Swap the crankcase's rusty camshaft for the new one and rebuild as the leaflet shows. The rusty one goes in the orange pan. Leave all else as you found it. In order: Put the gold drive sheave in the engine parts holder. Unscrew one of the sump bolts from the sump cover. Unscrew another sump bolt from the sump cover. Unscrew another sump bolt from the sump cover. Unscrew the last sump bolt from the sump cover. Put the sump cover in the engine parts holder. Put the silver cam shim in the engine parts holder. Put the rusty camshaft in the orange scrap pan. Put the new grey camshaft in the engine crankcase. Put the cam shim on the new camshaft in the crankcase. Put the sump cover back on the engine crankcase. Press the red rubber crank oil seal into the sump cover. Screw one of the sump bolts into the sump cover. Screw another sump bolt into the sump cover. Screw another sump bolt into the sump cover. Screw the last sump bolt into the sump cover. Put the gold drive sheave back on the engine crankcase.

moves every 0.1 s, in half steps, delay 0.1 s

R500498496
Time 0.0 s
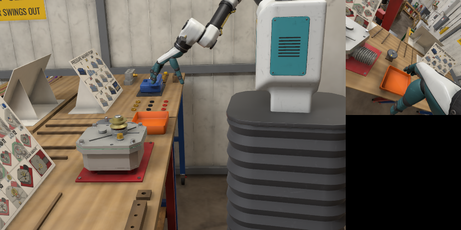C519 R488587602500600500403500524096t515488623i521606624m504606625r487607622l472604602e571495630

R500492498
R500478498e506488502
R498462498e504470502
R498454496e500458502
R500464496e500468504
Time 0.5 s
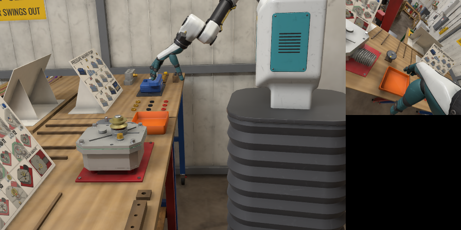C519 R488582602500600500403500525096t515488623i521606624m504606625r487607622l472604602e572491630

R500482496
hold
hold
hold
hold
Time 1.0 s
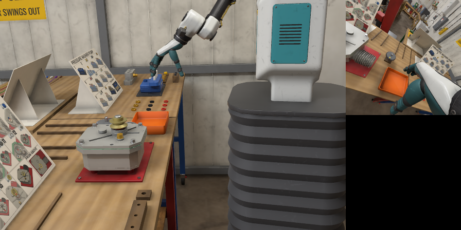C519 R488579602500600500403500525096t515488623i521606624m504606625r487607622l472604602e571487630

hold
B499502502
B497509509
B493519521
B489529532
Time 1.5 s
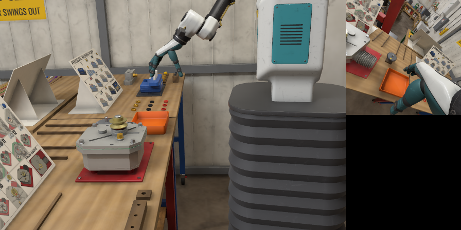C519 R487580599500600499403500523096t515488623i521606624m504606625r487607622l472604602e570486628

B486538541
B483545548
B481548552
B481549553
B481549553
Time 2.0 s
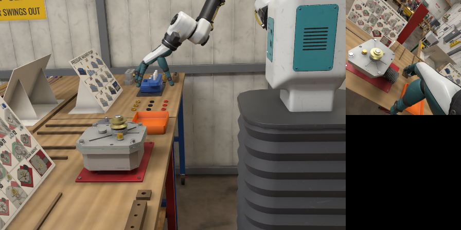C519 R477579553500600500400500504096t515488623i521606624m504606625r487607622l472604602e552486598

B482545549
B485539543
B488531534
B492521523
B496511511
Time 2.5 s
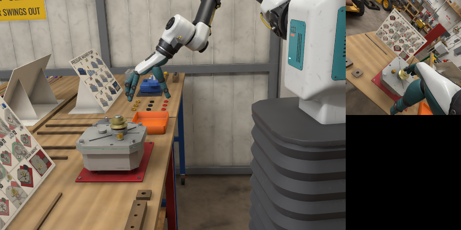C519 R475579520500600500400500490096t515488623i521606624m504606625r487607622l472604602e544487577

hold
hold
hold
hold
hold
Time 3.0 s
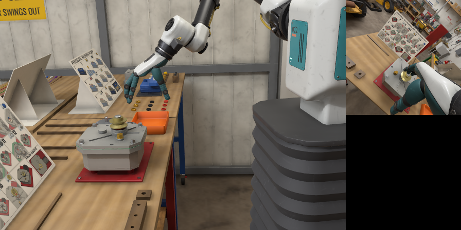C519 R475579519500600499401500489096t515488623i521606624m504606625r487607622l472604602e543487574

hold
hold
R500498500
hold
hold
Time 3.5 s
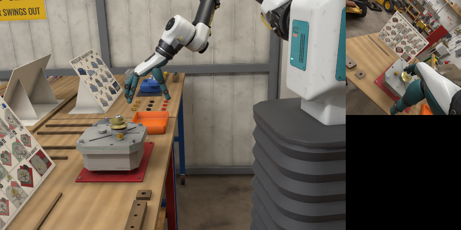C519 R475579518500600500401500489096t515488623i521606624m504606625r487607622l472604602e543487573

hold
E489500
E463500
E429500
E397501
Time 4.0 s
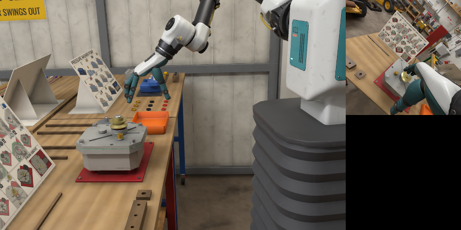C519 R475579518500600500401500489096t515488623i521606624m504606625r487607622l472604602e543486573

E376501
E370501
E382500
E409500
E445500
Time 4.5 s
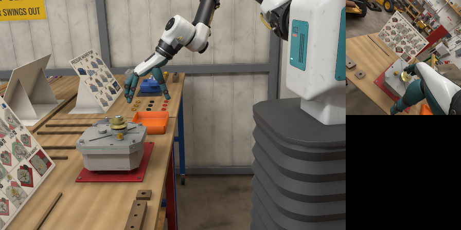C519 R475579518500600500401500489096t515488623i521606624m504606625r487607622l472604602e543486573

hold
hold
hold
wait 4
Rr500498500
Ri501500500m501500500r500475500l501490505
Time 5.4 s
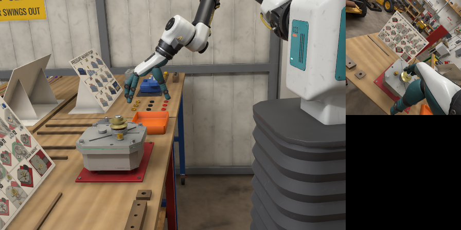C519 R475579518500600500401500489096t515488623i521606624m504606625r487607622l472604602e543486573

Ri502500500m502500500r501445484l504460505
Ri502500500r502442458l507438483
Rr502464448l506450456
Rr501489464l503478457
Rr501499485l500499478
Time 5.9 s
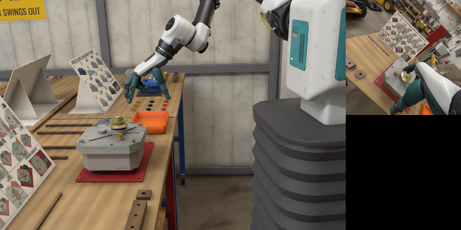C519 R475579518500600500401500489096t515488623i523605624m506606625r489541582l478540585e543486573

Rl500500494
Rl501500498
R499496498r500500499l501500498
R496494502501502502500
R490488507500504504500l500500498
R485482514499506507500
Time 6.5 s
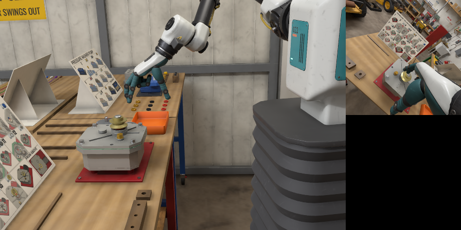C519 R475579518500600500401500490096t515488623i523606624m506606625r490540566l479539562e543486574

R479476521498508510500l500500499
R477472526499510512500
R475470532497512512500
R472466538498516514500
R470462543496518515500
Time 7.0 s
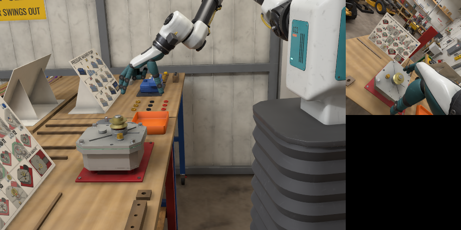C519 R469573525491600498400491498096t515488623i523606624m506606625r490540566l479539560e550493580

R468460549497520517500
R470460554496520515500
R470460558494522516500
R474462561494522516500
R478466561492524515500
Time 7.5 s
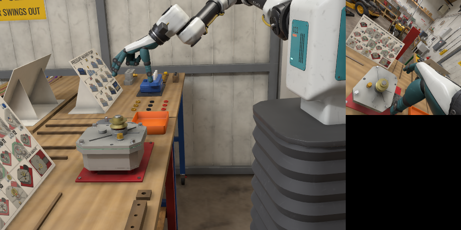C519 R462565537479598497403479514096t515488623i523606624m506606625r490540566l479539560e557503586

R481472562491526513500
R482478560487526510500
R483484557486526509500
R486490551486524507500
R488498544485522505500
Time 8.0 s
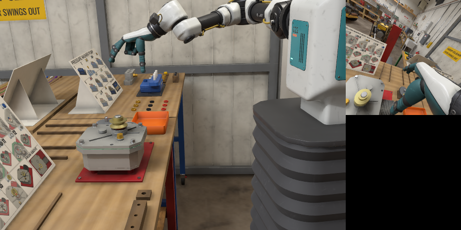C519 R456559553468595494411472536096t515488623i523606624m506606625r490540566l479539560e563523590

R488506535481520502500e493618481
R487512524479518499500e483608473
R485516511479514497500
R484522499482510495500
R484528490488504494500
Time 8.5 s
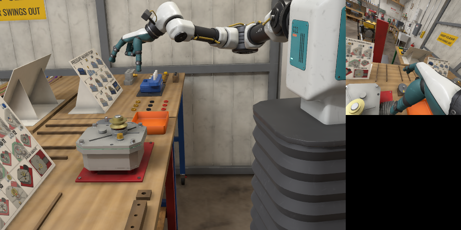C519 R453561561466592482419480555096t515488623i523606624m506606625r490540566l479539560e559555583

R485534483499496494500
R487538482509490491500
R489540477515486490500
R491538471517484490500
R490538465516484488500
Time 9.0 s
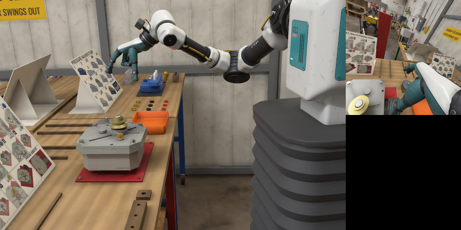C519 R450570558472594482415485551096t515488623i523606624m506606625r490540566l479539560e551572571

R492534460516482488500
R494534454514480487500
R495528452512480488500
R494524450512480488500
R496520449510480489500
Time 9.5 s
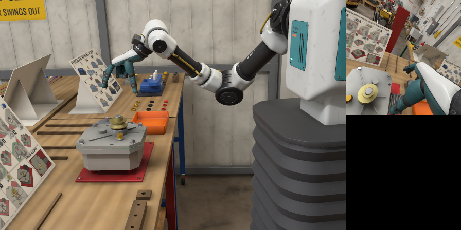C519 R449579549484598491407489535096t515488623i523606624m506606625r490540566l479539560e542584552

R497516448510482489500
R500514449508482489500
R501510451506482490500
R501506455506484493500
R502504462506486493500
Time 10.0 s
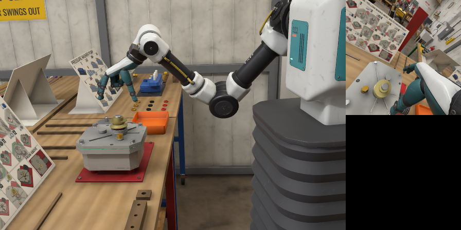C519 R448584537495600496402495519096t515488623i523606624m506606625r490540566l479539560e535589535

R502502466504488494500
R502500472505490496500
R502498477503492496500
R504498485501494497500
R502498490
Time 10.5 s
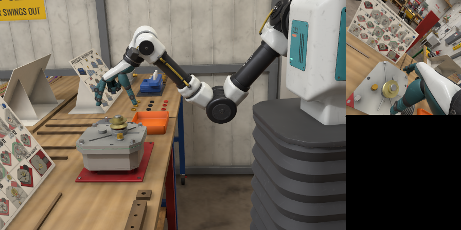C519 R448585530500600500400500509096t515488623i523606624m506606625r490540566l479539560e532590526

hold
hold
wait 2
R504494498
R505492496
hold
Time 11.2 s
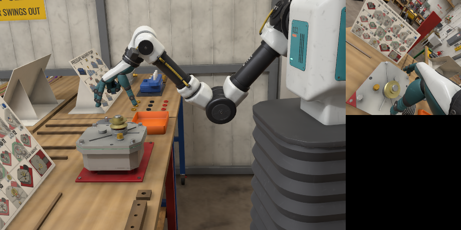C519 R448585529500600499400500508096t515488623i523606624m506606625r490540566l479539560e531590525

hold
hold
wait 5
R504510498t500506501i500491501m500493500
R504526498503500501500t500512501i500486501m500488500
R504552498t500508501i501494500m500488500
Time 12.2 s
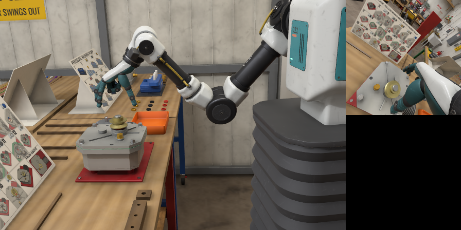C519 R449586529500600500400500508094t515492624i523599625m506602625r490540566l479539560e531590525

R501566497t500506500i501496500m500495500
R501562497t500504500i500498500
R501544497t500514501i499492501m500495500r500500498l500501498
R504522498t500505500i500497500m500497500r500501500l500500499
Rt500498500i500501500m500499500r500500501
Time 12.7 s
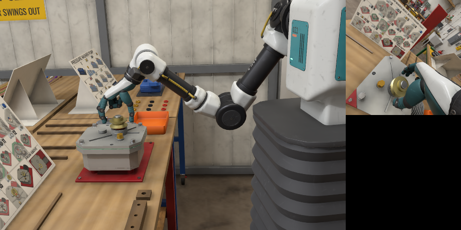C519 R448600529500600500400500508069t515506625i523589626m506591625r490540565l479539559e538595524

hold
hold
Rt500499500
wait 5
Rt500504500i500496500m500495500
hold
Ri500496500m501495500
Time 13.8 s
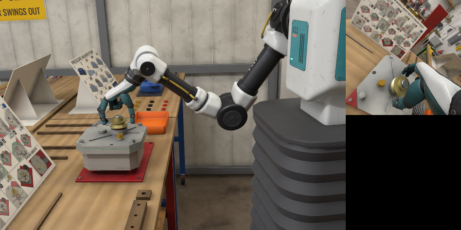C519 R449600529500600501400500508073t515503625i523591626m506591625r490540566l479539559e539595524

Rt500503500i500496500m501495500
Rt500503500i500496500m500495500
Rt500503500i500496500m500495500
Rt500504500i500496500m500495500
Ri500496500m500499500
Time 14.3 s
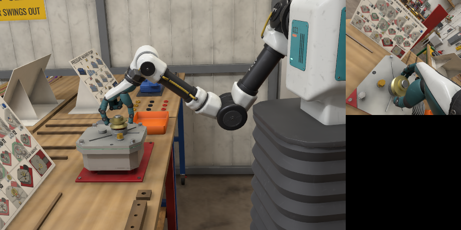C519 R449600529500600501400500508059t515508625i523583626m506582625r490540566l479539559e539595524

Rt500504500i500495500
Rt500504500i500495500m500501500
Rt500504500i500501500
Rt500500499i500499500m500499500
Rt501509499i500494499m500494499r500500499l500501499
Rt501520497i499488498m500489497r500500497l501501498
Rt502528494i499484497m499485496l501501497
Rr500500497
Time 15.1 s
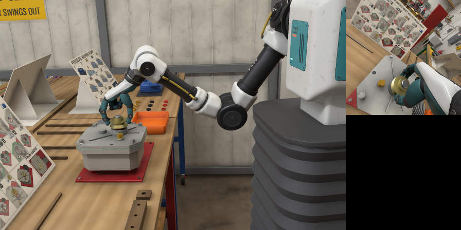C519 R449600529500600501400500508051t515514624i524580625m506580625r490540564l479540558e539595524

Rt502529494i498484498m500485497r500500497l500500498
Rr500500497l500500498
Rr500500497l500500498
hold
Ri498484497r500501497l500501498
hold
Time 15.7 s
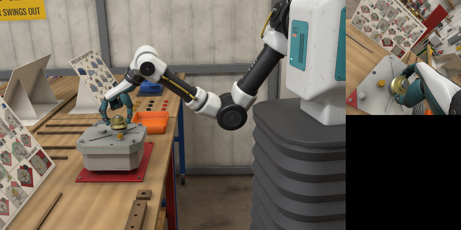C519 R449600529500600501400500508050t515515624i524579625m506580625r490540560l479540554e539595524

hold
Rr499501498l500501498
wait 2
R502484499r500502499
R504470498
R503448496
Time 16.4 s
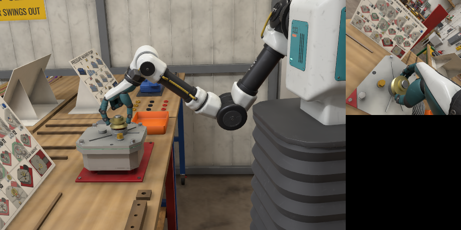C519 R449600529500600501400500508050t515515624i524579625m506580625r490542556l478542551e539595524

R503434496
R503438496
R503450496
hold
R502486499
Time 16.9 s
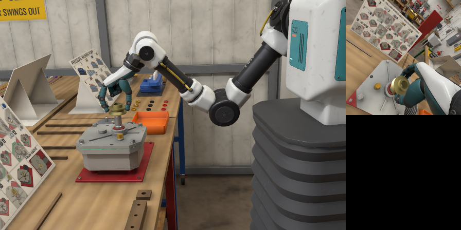C519 R449588529500600501400500508050t515514624i524579625m506579625r490543556l478542551e533591524

hold
hold
hold
hold
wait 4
R505494511500502500500
